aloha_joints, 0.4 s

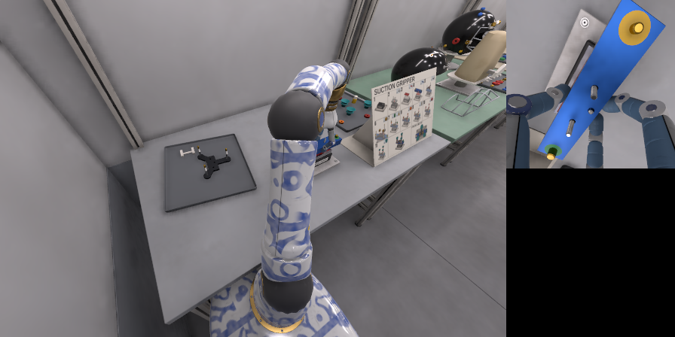R joints 24 29 -38 78 15 80 -61, 371 -381 94, -5 0 -100, 100 -1 -5, 33, tips 0 -35 147, 12 15 142, -12 15 142. Torso joints 410. Base. Head -30 47. Camera 9 111 555, 59 -34 -73, -50 -87 0
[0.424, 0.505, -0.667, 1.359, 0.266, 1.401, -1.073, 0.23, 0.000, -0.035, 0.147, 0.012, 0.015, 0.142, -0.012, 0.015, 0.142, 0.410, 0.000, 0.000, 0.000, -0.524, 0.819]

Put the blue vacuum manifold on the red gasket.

[0.423, 0.509, -0.664, 1.373, 0.267, 1.383, -1.073, 0.13, 0.000, -0.028, 0.145, 0.010, 0.012, 0.141, -0.010, 0.012, 0.141, 0.410, 0.000, 0.000, 0.000, -0.524, 0.819]
